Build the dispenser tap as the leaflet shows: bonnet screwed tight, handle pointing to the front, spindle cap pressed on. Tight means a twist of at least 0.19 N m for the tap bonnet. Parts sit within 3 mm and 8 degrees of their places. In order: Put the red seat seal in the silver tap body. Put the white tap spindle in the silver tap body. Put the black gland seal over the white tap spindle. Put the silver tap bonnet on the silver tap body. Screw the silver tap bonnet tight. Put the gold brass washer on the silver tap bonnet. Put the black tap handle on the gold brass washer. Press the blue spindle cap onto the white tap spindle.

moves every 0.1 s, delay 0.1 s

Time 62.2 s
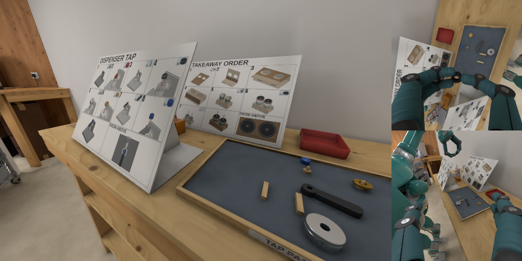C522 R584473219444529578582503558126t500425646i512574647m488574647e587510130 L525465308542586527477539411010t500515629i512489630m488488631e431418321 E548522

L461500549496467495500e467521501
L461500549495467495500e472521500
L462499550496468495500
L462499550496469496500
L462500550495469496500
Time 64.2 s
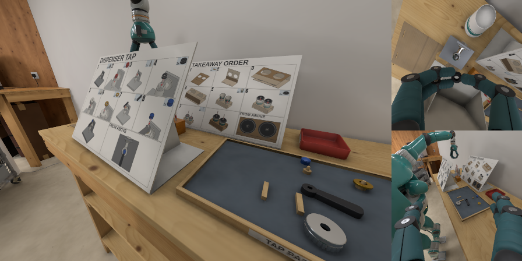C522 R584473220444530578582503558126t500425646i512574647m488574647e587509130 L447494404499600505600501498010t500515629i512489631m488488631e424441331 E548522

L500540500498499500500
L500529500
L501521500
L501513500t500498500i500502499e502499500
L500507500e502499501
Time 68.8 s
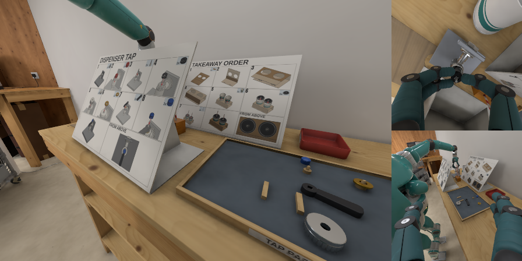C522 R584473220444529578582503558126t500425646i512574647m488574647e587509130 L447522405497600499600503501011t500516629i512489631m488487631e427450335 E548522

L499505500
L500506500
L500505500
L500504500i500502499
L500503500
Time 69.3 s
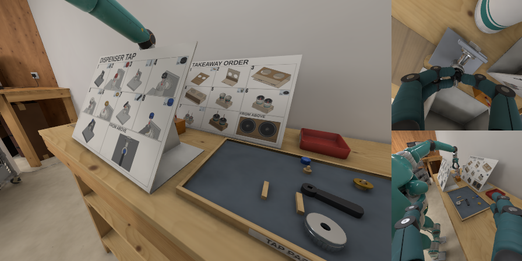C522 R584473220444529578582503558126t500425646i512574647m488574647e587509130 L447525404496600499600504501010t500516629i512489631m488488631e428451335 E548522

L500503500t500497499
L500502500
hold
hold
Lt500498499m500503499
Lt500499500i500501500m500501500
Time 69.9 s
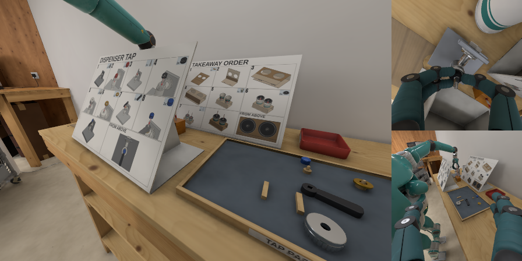C522 R584473220444529578582503558126t500425646i512574647m488574647e587509130 L447526404496600499600504501010t500516629i512489631m488488631e428451336 E548522

Lt500501500i500499500m500499500
Lt500503500i500497500m500497500
Lt500504500i500496500m500496500
Lt500506500i500492500m500494500
Lt500505500i500492500m500494500
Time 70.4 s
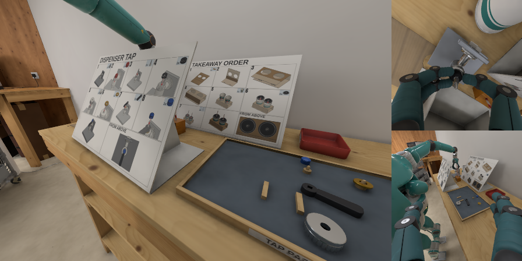C522 R584473220444529578582503558126t500425646i512574647m488574647e587509130 L447526404496600499600504501015t500518629i512487631m488485631e428451336 E548522

Lt500502500
hold
Lt500499500
L500499500
L500494500
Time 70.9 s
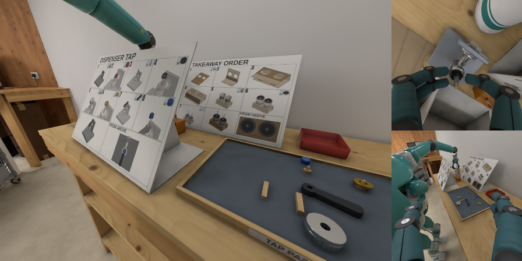C522 R584473220444529578582503558126t500425646i512574647m488574647e587509130 L447526404496600499600504501026t500522629i512479631m488479631e428451336 E548522

L500488500
L500484500
L500484500
L500486500
L500490500
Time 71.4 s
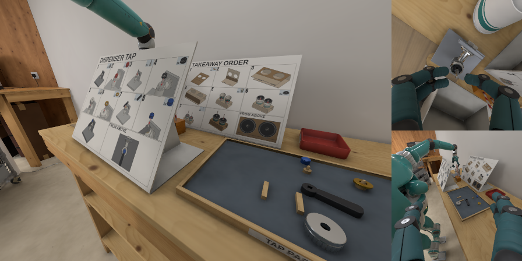C522 R584473220444529578582503558126t500425646i512574647m488574647e587509130 L447519404497600499600503501025t500522629i512479631m488479631e427449335 E548522

L500495500
hold
L500500500
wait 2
Lt500501501
Lt500508508i500492507m500492507
Lt500526517i500474516m500474516
Lt500540516i500460516m500459516
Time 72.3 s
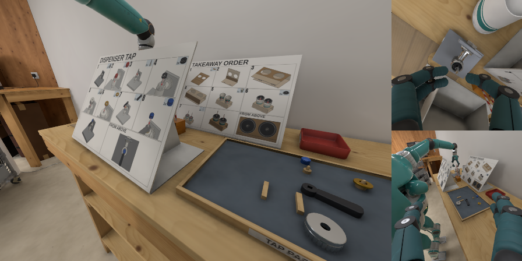C522 R584473220444529578582503558126t500425646i512574647m488574647e587509130 L447517404497600499600503501035t500527634i512475635m488475636e427448335 E548522

Lt500539508i500457507m500457507
Lt500528500
Lt500516498i500485498m500486498
Lt500507498
hold
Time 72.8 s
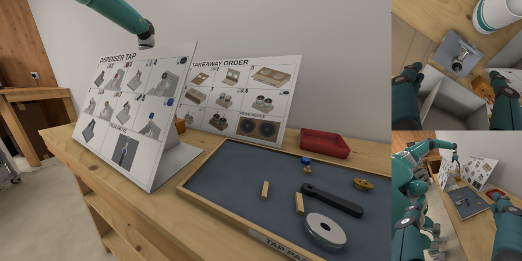C522 R584473220444529578582503558126t500425646i512574647m488574647e587509130 L447517404496600499600504501126t500574646i512427647m488427647e427448335 E548522

L500496500t500494500i500507500m500506500
L500485501t500488500i500512500m500512500
L500472501t500488500i500511500m500511500
L501460500t500491499i500511499m500510499
L500452500502500500500t500494500i500511500m500511500
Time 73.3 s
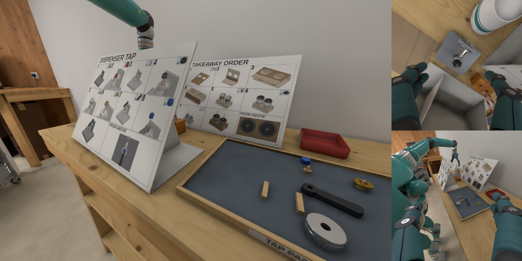C522 R584473220444529578582503558126t500425646i512574647m488574647e587509130 L447508405497600499600503501107t500563646i512438647m488438647e428447334 E548522

L500443500504498500500t500495500i500511500m500511500
L501438498506497500500t500495500i500512500m500512500e498476491
L505437492508497500500t500493500i500512500m500511500
L511443483509497500500t500492500i500512500m500511500
L518461473509498499500t500492500i500505500m500505500
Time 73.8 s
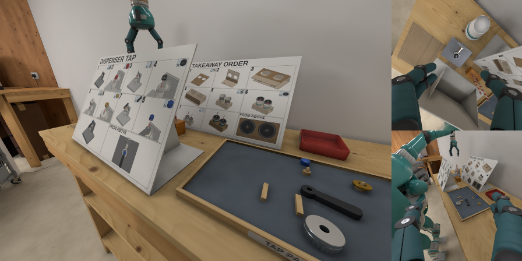C522 R584474219444529578582503558126t500425646i512574647m488574647e587510130 L449478402497600509600502505081t500554646i512455647m488455647e425437329 E548522

L524472467509499498500t500491500i500505500m500505500
L529482460509500498500t500491500i500504500m500505500
L533489453510501497500t500491500m500504500
L536494448510501495500t500500499i500504500m500503500
L537498447509502494500t500496499i500506499m500506499
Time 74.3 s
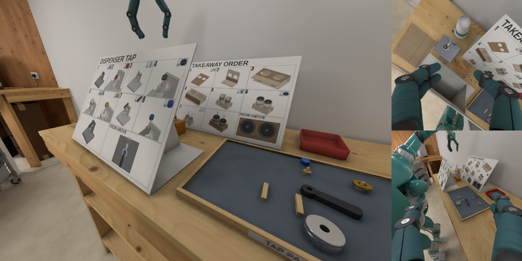C522 R584474220444529578582503558126t500425646i512574647m488574647e587510130 L464466382502596528600496506061t500541646i512463647m488462647e410436323 E548522

L538501447508503493500t500499500i500501500m500501500
L539502447506503493500t500494500i500502500m500503500
L539502446504503493500t500498500i500497500m500498500
L539502446501504493500
L540502447499506493500
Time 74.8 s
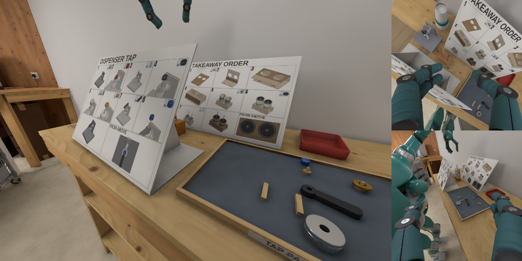C522 R584474220444529578582503558126t500425646i512574647m488574647e587510130 L486465354515590541599483500055t500537645i512465646m488465647e406437321 E548522

L540502447497507494500i500499500
L539502447495508495500
L539501448495508496500
L539501448494509496500e530476498
L540501448493510497500
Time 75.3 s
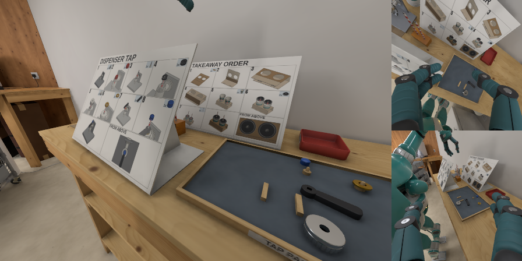C522 R584474220444529578582503558126t500425646i512574647m488574647e587510130 L507465325529589534596473488057t500538645i512463646m488463646e418428322 E548522

L540502447492510499500
L540502448491511501500
L539508449491510504500e551480493
L538516451492509506500e555483491
L536527455492508508500e558490491
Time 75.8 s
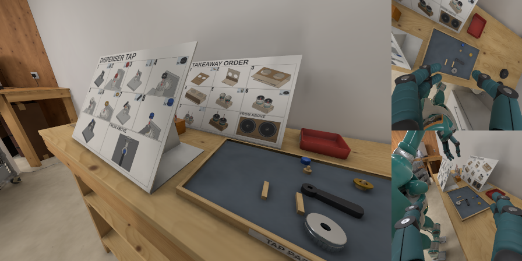C522 R584473220444530577582503558126t500425646i512574647m488574647e587509130 L529467297531594516593473475057t500538645i512463646m488463646e440415320 E548522

L531539461492505508500e556498492
L523552471493502509500e554507494
L515558481495499510500
L509564490496496510500
L504564495497495508500
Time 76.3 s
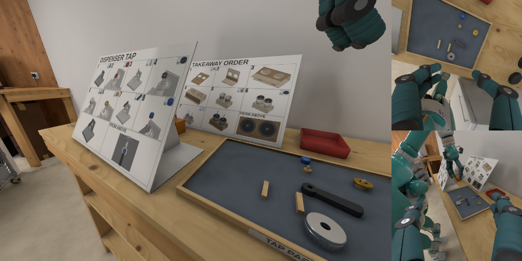C522 R584473220444529578582503558126t500425646i512574647m488574647e587509130 L542492281515599504596487474057t500538645i512463646m488463646e470415317 E548522

L501564499497495507500
L500561500498495506500e530526501
L500555500499496505500e526524500
L500547500499498503500e521523500
L500538500
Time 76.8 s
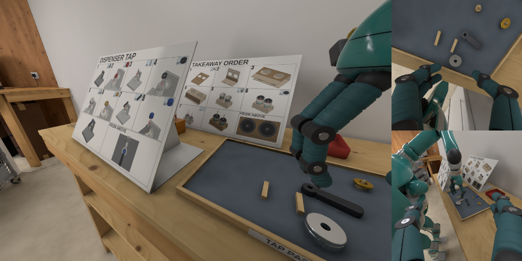C522 R584473220444529578582503558126t500425646i512574647m488574647e587509130 L542525280502600501598498482057t500538645i512463646m488463646e488429318 E548522

L500528500500500500500
L500520500
L500511500
L500505500
hold
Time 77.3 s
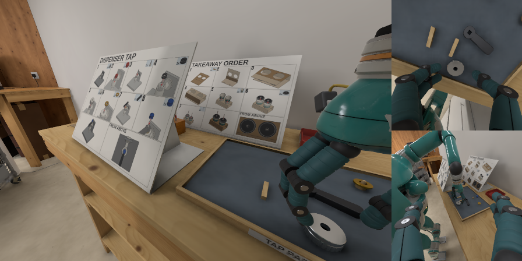C522 R584473220444529578582503558126t500425646i512574647m488574647e587509130 L542537280501600501598499482057t500538645i512463646m488463646e493437318 E548522

hold
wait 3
L500504500t500495500i500505500m500505500
L499509500501499500500
L499512499t500495500i500505500m500505500
L499513499500499500500t500495500i500505500m500505500
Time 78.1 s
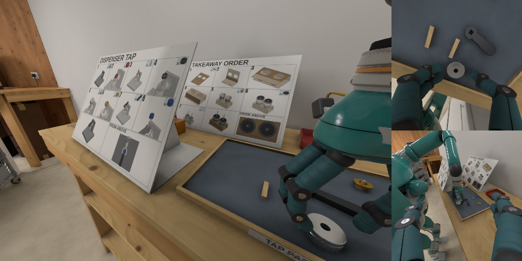C522 R584473220444529578582503558126t500425646i512574647m488574647e587509130 L542541280501600501598499483049t500533645i512467646m488468646e495439318 E548522

L500511500t500495500i500505500m500505500
L500507500t500495500i500505500m500505500
L500503500t500495500i500505500m500505500
Lt500495500i500505500m500505500
Lt500495500i500505500m500505500
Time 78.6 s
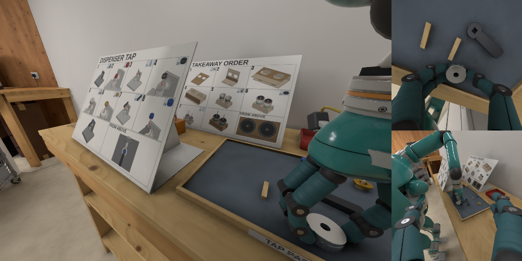C522 R584473220444529578582503558126t500425646i512574647m488574647e587509130 L542544280502600501599499483036t500527645i512474646m488474646e496441318 E548522

Lt500495500i500505500m500505500
Lt500497499i500502499m500502499
Lt500490497i500507498m500507498
Lt500482493i500513496m500513496
Lt500481493i500514496m500514496
Lt500481493i500516495m500515495
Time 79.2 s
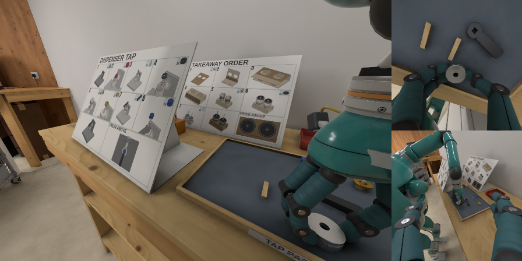C522 R584473220444529578582503558126t500425646i512574647m488574647e587509130 L542544280502600501599499483029t500523645i512476646m488477646e496441318 E548522

Lm500515495
L500498500
L500488500
L500475500
L500463500501499500500e487476498
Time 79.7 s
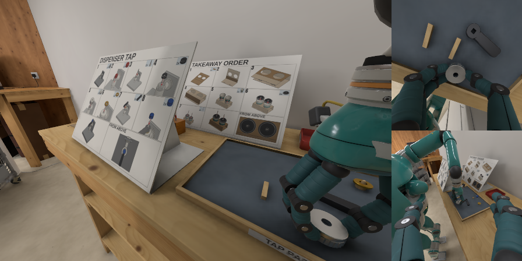C522 R584473220444529578582503558126t500425646i512574647m488574647e587509130 L542541280502600501599499483029t500523645i512477646m488477646e495440318 E548522

L500455500501498499500e483472497
L500446500500496497500e476469498
L500441501500494496500
L500438501501491494500
L499435500501488492500
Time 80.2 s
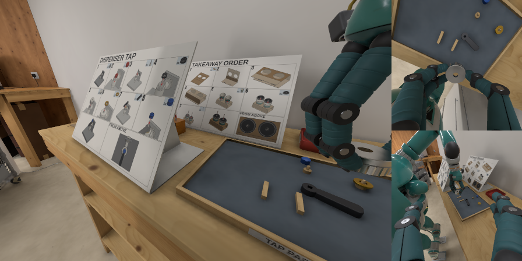C522 R584473220444529578582503558126t500425646i512574647m488574647e587509130 L542513280507600502599493491029t500523645i512477646m488477646e484425317 E548522

L499435500500485491500e465470493
Re500499500 L499437501499482490500e464473491
L495439506499479489500e460477493
L489444514498475489500e456484497
L480454526497470489500e449491501
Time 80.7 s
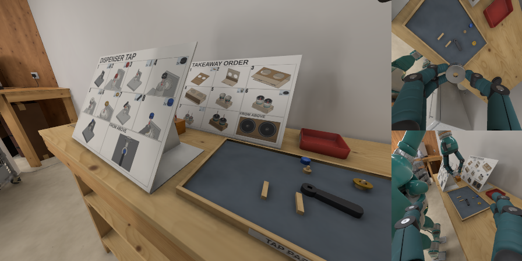C522 R584473220444529578582503558126t500425646i512574647m488574647e587509130 L540478282525597507594474524029t500523645i512477646m488477646e464410314 E548522

L472469536496466489500e448503508
L468483541496463490500e451514514
L469489541496463491500e458520515
L470495541496463492500e462520512
L470497540495463492500e464521510
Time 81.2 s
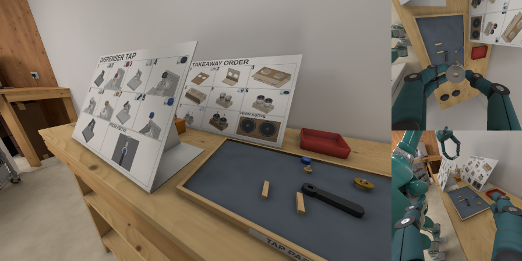C522 R584473220444529578582503558126t500425646i512574647m488574647e587509130 L525465301535592519553463576029t500523645i512477646m488477646e438413318 E548522

L470499539495463492500e468522508
L471501539494463493500
L471500540494463493500
L471498539494463493500
L470500539494463493500
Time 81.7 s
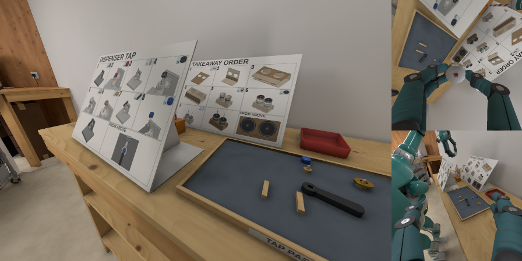C522 R584472220444529578582503558126t500425646i512574647m488574647e587509130 L509464323531589532486471595029t500523645i512477646m488477646e420424322 E548522

L471500540494463492500
L471499541494463491500
L470499542494463492500
L468499542494463492500
L468500543493463492500
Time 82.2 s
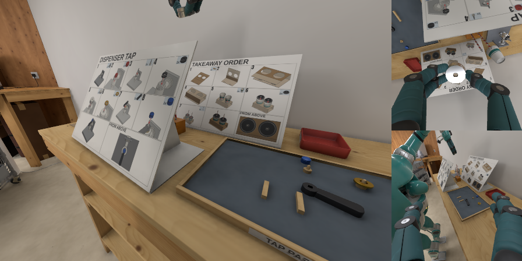C522 R584472220444529578582503558126t500425646i512574647m488574647e587509130 L492465346520590539425489565029t500523645i512477646m488477646e410434322 E548522

L468499545492464493500
L467499547491464494500
L465499550490464495500e501499500
L464500551490465495500e505495501
L463501551490466496500
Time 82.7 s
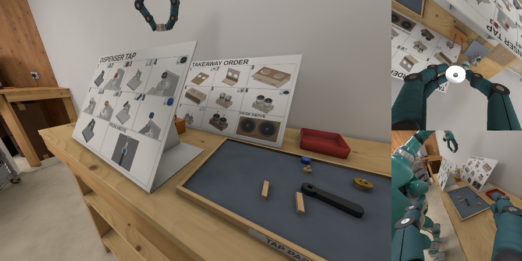C522 R584473220444529578582503558126t500425646i512574647m488574647e587509130 L472465371507595531400507503029t500523645i512477646m488477646e406438321 E548522

L463506552489468497500
L465515551489471498500
L468526547490474498500
L473539540491477499500
L479549532492481499500
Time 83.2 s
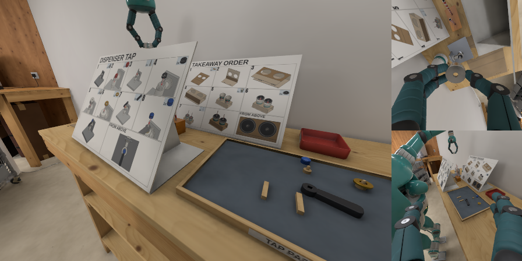C522 R584473220444529578582503558126t500425646i512574647m488574647e587509130 L452474396500599512415506448029t500523645i512477646m488477646e416435326 E548522

L488555521493486500500
L493556511495491500500
L498550504497495500500e504512507
L499541501498497500500
L501531500499498500500
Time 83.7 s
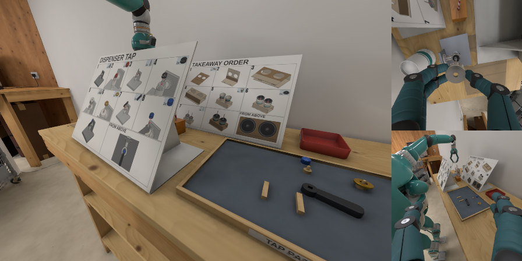C522 R584473220444530578582503558126t500425646i512574647m488574647e587509130 L447501404499600501427500432029t500523645i512477646m488477646e425443332 E548522

L500524500
L500514500
L500507500
L500503500
hold
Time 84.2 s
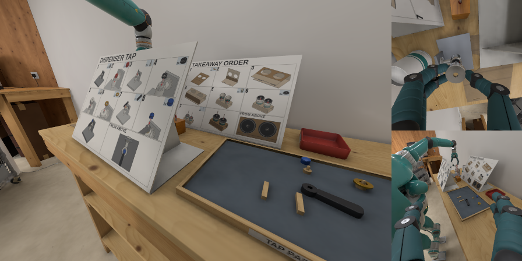C522 R584473220444529578582503558126t500425646i512574647m488574647e587509130 L447511404499600500428499431029t500523645i512477646m488477646e425446333 E548522

hold
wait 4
L500501500500500499500
L500503501499500498500
L500505501498500497500
L500505501
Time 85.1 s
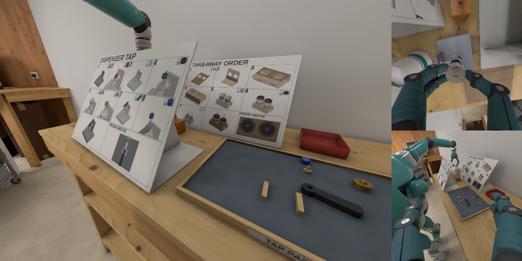C522 R584473220444529578582503558126t500425646i512574647m488574647e587509130 L447512404501600499428500431029t500523645i512477646m488477646e425447333 E548522

L500506500
L501505500
L500505500
L500506500
L500506499
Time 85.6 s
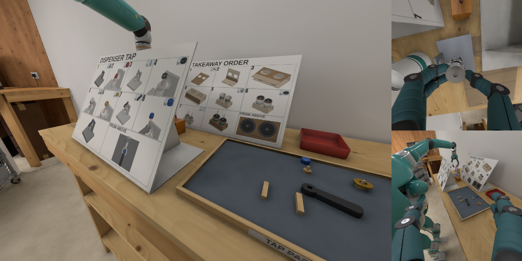C522 R584473220444529578582503558126t500425646i512574647m488574647e587509130 L447515404502600499428500431029t500523645i512477646m488477646e425448334 E548522

L500506499
L500505500
L500505500
L500506500
L500506500
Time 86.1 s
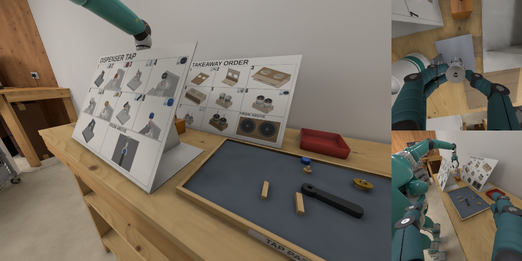C522 R584473220444529578582503558126t500425646i512574647m488574647e587509130 L447518404502600499428500431029t500523645i512477646m488477646e425449334 E548522

L500506500
L500505500
L500505500
L500505500
L500504500
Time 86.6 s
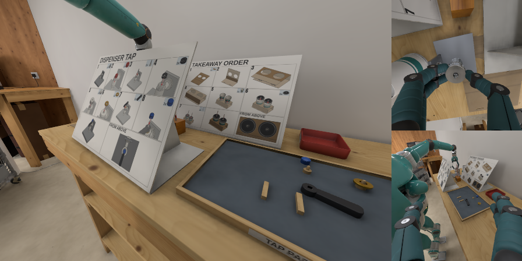C522 R584473220444529578582503558126t500425646i512574647m488574647e587509130 L447521404502600499428500431029t500523645i512477646m488477646e425450334 E548522

L500502500
L500502500
L500502500
L500502500
hold
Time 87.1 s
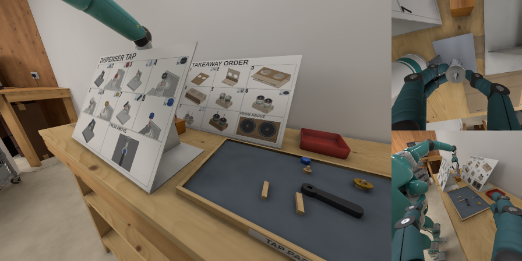C522 R584473220444529578582503558126t500425646i512574647m488574647e587509130 L447522404502600499428500431029t500523645i512477646m488477646e425451335 E548522

L500502501
L500503501
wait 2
L500502501500508500500t500477491i500519493m500518494
L500502501501526499500t500476490i500520493m500519494
L500501501501539499500t500475490
L500501501501544499500
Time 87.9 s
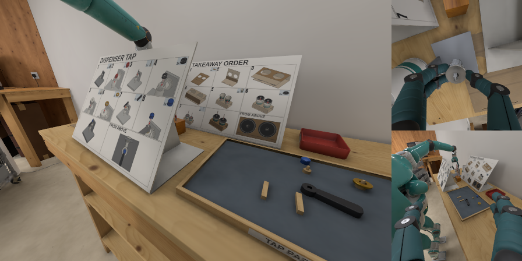C522 R584473220444529578582503558126t500425646i512574647m488574647e587509130 L447523404502600499417501444028t500523645i512478646m488478646e425451335 E548522

L500501501501546499500
L500501501501546499500
L500501501501545499500
L500501501501545499500
L500501501501544499500
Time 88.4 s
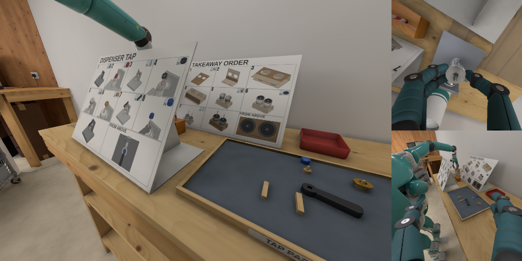C522 R584473220444529578582503558126t500425646i512574647m488574647e587509130 L446523405502600499403502524028t500523645i512477646m488478646e425452335 E548522

L501501501501545499500i500521493m500520493
L501501501501545499500
L500501501501545499500
L501501501501545499500
L500502501501545499500
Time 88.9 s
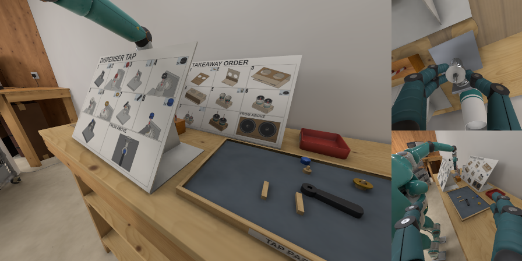C522 R584473220444529578582503558126t500425646i512574647m488574647e587509130 L447523405501600499452502588028t500522645i512477646m488478646e424454335 E548522

L500501500501545499500
L500501500501545499500
L501501501501544499500
L501501501501544499500
L500501500501545499500
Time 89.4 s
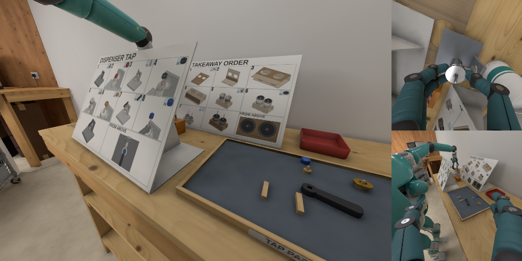C522 R584473220444529578582503558126t500425646i512574647m488574647e587509130 L447523405501600499532501595028t500522645i512477646m488477646e424455335 E548522

L500501500501545498500
L500501500501544498500
L500501500501545499500
L500501500501545499500
L501501501501545498500
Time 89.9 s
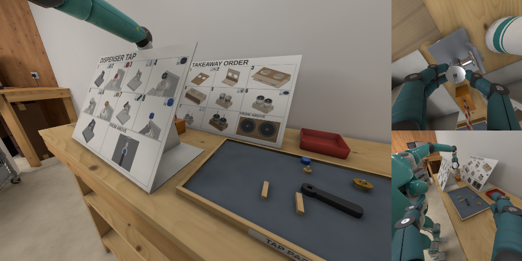C522 R584473220444529578582503558126t500425646i512574647m488574647e587509130 L447523405501600499592499539028t500523645i512478646m488478646e423456335 E548522

L500502500501545498500
L500501500502544498500
L500501500501545498500
L500501500501545498500
L500501500501545499500
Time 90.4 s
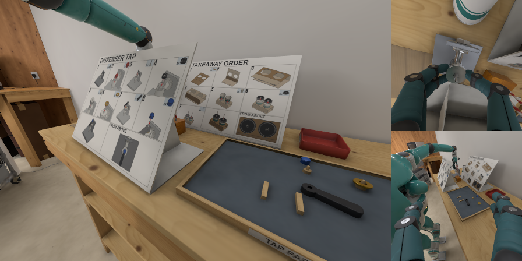C522 R584473220444529578582503558126t500425646i512574647m488574647e587509130 L447523404502600499591498458028t500523645i512478646m488478646e422457335 E548522

L500501500501545499500
L500501500501545498500
L499501500500545498500
L500501501500545499500
L500501500501543499500
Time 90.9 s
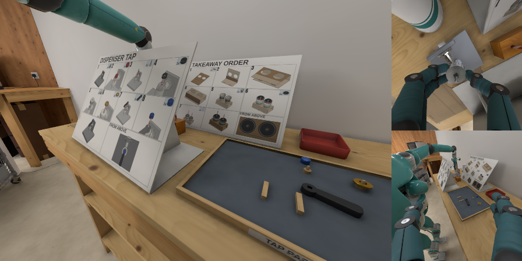C522 R584473220444529578582503558126t500425646i512574647m488574647e587509130 L447523404502600499522498402028t500523645i512478646m488478646e421458335 E548522

L500501500501530499500
hold
hold
hold
L500501500500498500500t500484494i500512496m500512496
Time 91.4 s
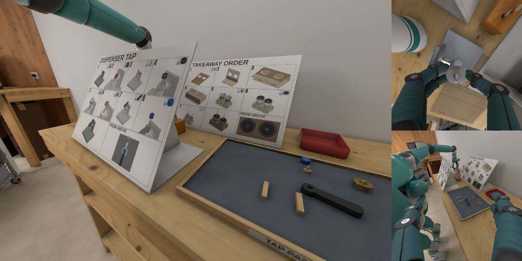C522 R584473220444529578582503558126t500425646i512574647m488574647e587509130 L447523404502600499487499401028t500523645i512478646m488478646e421458335 E548522

L500501500500497500500t500497499i500502499m500502499
L500501500500496500500t500501500i500499500m500499500
L500501501499492500500t500502500i500498500m500498500
L500501501499474500500t500503500i500497500m500497500
L500501500499455501500t500504500i500496500m500496500
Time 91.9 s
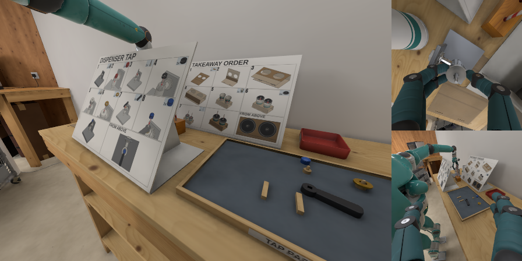C522 R584473220444529578582503558126t500425646i512574647m488574647e587509130 L447523404502600499495499400032t500526645i512476646m488476646e421458335 E548522

L500500500499446501500t500504500i500496500m500495500
L500500500499445501500m500497500
L500500500499444501500t500501500
L500500501498445501500e503496500
L500500501498444501500
